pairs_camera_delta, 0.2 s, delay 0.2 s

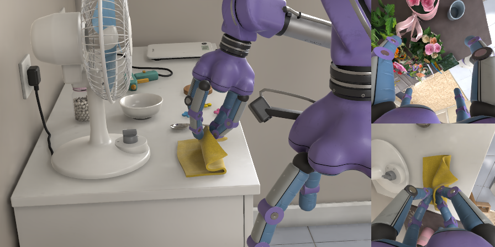R 39 19 1290, -30 90 32, 73 44 -52, 4, tips 0 -13 177, 12 1 178, 2 10 176, -11 -4 176. L 181 135 686, 4 93 37, -24 -35 91, 195, tips 0 110 179, 110 0 179, 0 -110 179, -110 0 179. Camera 1376, -4 -93 -37

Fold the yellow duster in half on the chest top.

R: position x=-12 y=+1 z=-1 rotation rx=+0.0 ry=-0.5 rz=-0.2 grip=+27 thumb thumb_x=+0 thumb_y=-14 thumb_z=+2 index index_x=+15 index_y=-2 index_z=+1 middle middle_x=-3 middle_y=+18 middle_z=+3 ring ring_x=-17 ring_y=+4 ring_z=+3 | L: position x=+0 y=+0 z=+0
